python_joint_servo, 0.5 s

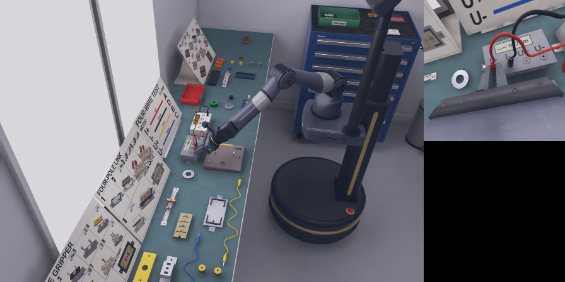R joints -41 72 49 -54 36 80, 679 399 60, 71 -1 -71, 0 -100 2, 11. Torso joints 457. Base. Camera 330 1765 1335, 15 -74 -65, -98 -19 0
arm.servo_j([-0.715, 1.249, 0.856, -0.950, 0.620, 1.388])
arm.gripper.move(0.011)
torso.move(0.457)
base.move(0.000, 0.000, 0.000)

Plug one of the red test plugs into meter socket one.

arm.servo_j([-0.726, 1.213, 0.899, -0.953, 0.627, 1.399])
arm.gripper.move(0.022)
